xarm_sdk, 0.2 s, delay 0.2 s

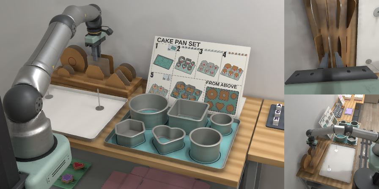R 752 128 972, 0 0 -100, -100 7 0, 20. Base. Camera -776 -733 1736, 81 33 -49, 36 -93 -3
arm.set_servo_cartesian([752.1, 127.9, 972.4, -180.0, 0.3, -94.3])
arm.set_gripper_position(155)
base.move(0.0, 0.0, 0.0)

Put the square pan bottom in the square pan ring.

arm.set_servo_cartesian([753.4, 127.3, 970.4, -179.9, 0.3, -94.3])
arm.set_gripper_position(93)
base.move(0.0, -0.2, 0.0)
